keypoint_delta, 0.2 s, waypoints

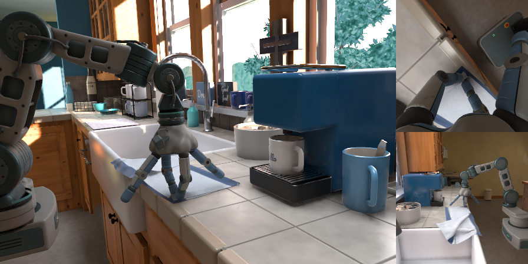R -62 265 732, 2 100 -3, -53 3 85, 3, tips 0 -10 158, 124 0 138, 0 12 157, -124 0 138. Camera 285, -1 17 99, 100 5 0

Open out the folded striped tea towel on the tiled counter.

R498500502498500504503500496t500506500i500500500m500495500r500500500
